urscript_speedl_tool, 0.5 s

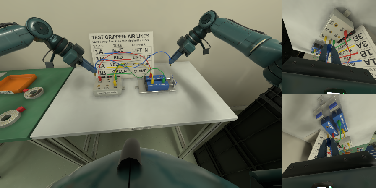R 167 271 525, -52 84 11, -22 0 -98, 13. L -229 270 434, 50 83 23, -42 0 91, 13. Base. Head -4 45. Camera 435, 0 71 70, 100 0 0

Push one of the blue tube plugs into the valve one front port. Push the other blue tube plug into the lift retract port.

speedl(in_tool([0.005, -0.005, 0.115, -0.05, -0.50, -0.07]), a=5) # right
rq_move(255) # right
speedl(in_tool([0.076, 0.021, 0.068, 0.05, -0.50, 0.07]), a=5) # left
rq_move(255) # left
set_base([0.000, 0.000, 0.000])
set_head([0.00, 0.00])
